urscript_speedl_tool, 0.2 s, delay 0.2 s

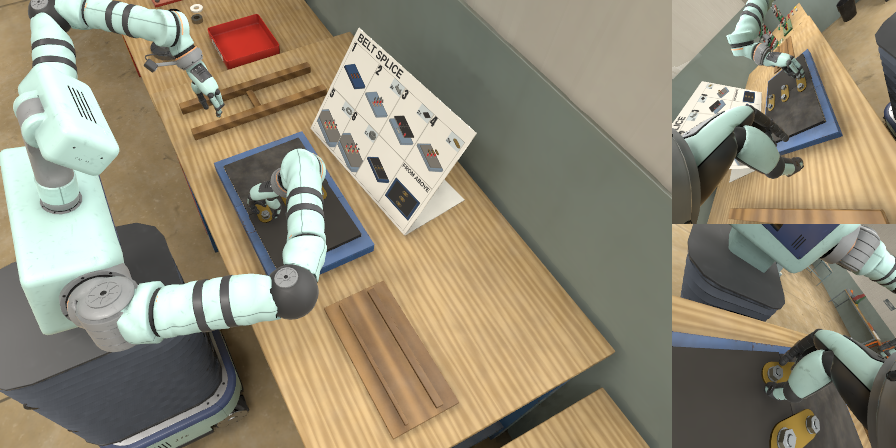R -161 979 682, -1 100 0, -96 -1 28, 18, tips 13 18 104, 13 60 105, 6 37 62. L -301 887 926, 1 100 0, -78 1 62, 17, tips 13 -19 104, 13 -61 105, 5 -37 62. Base. Camera 1887, 0 83 55, 100 0 0

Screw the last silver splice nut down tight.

speedl(in_tool([0.002, -0.003, 0.002, 0.00, 0.00, 0.00]), a=5) # right
rq_move(215) # right
set_thumb([0.000, 0.000, 0.000]) # right
set_index([0.000, 0.000, 0.000]) # right
set_middle([0.000, 0.000, 0.000]) # right
speedl(in_tool([0.000, 0.000, 0.000, 0.00, 0.00, 0.00]), a=5) # left
rq_move(200) # left
set_thumb([0.000, 0.000, 0.000]) # left
set_index([0.000, 0.000, 0.000]) # left
set_middle([0.000, 0.000, 0.000]) # left
set_base([0.000, 0.000, 0.00])
